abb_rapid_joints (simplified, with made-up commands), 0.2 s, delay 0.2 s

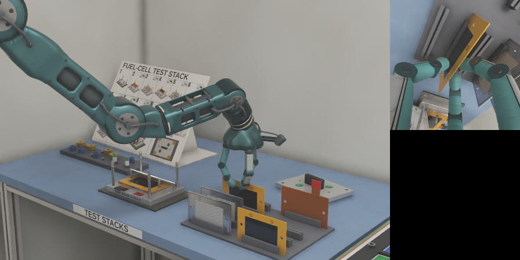R joints 6 39 65 17 -70 155, 640 -26 78, -5 2 -100, -95 -32 4, 17, tips 0 -19 152, 13 8 152, -14 8 152. Torso joints 745. Base. Camera -216 -1256 641, 49 83 -27, 86 -51 0
MoveAbsJ [5.9,39.5,64.6,16.8,-70.2,155.5], v10, fine, tool0;
g_MoveTo 17.2;
Set_thumb [0.0,-18.8,151.8];
Set_index [13.3,7.7,152.1];
Set_middle [-14.3,8.3,152.4];
Set_torso [744.6];
Set_base [0.0,0.0,0.0];

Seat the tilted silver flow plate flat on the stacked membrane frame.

MoveAbsJ [5.3,39.4,69.4,16.1,-74.5,157.4], v100, fine, tool0;
g_MoveTo 17.4;
Set_thumb [0.0,-16.4,152.3];
Set_index [14.8,8.8,152.6];
Set_middle [-14.2,8.8,152.5];
Set_base [0.1,0.0,0.0];
